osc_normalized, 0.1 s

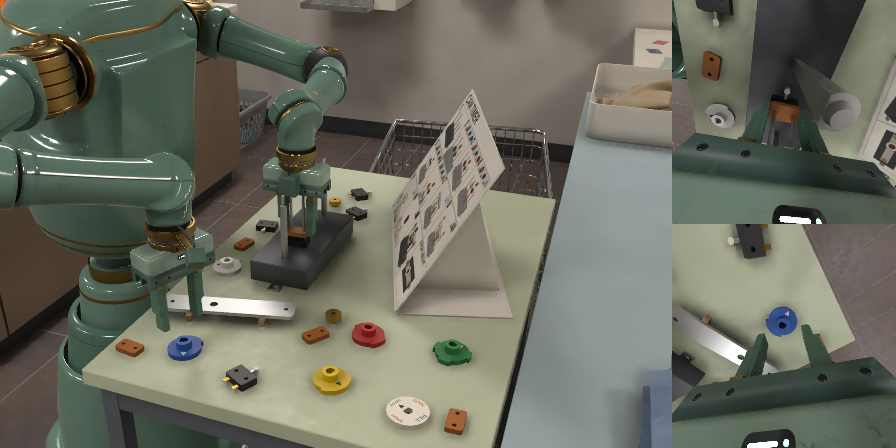R 336 -348 68, 0 0 -100, -44 -90 0, 48. L 412 -35 74, 0 0 -100, 100 -6 0, 39. Base. Camera 814 -1149 662, -26 86 -44, 96 29 0

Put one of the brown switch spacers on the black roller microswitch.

[0.000, 0.000, 0.000, 0.000, 0.000, 0.000, 0.13, 0.000, 0.000, 0.000, 0.000, 0.000, 0.000, 0.08, 0.000, 0.000, 0.000]
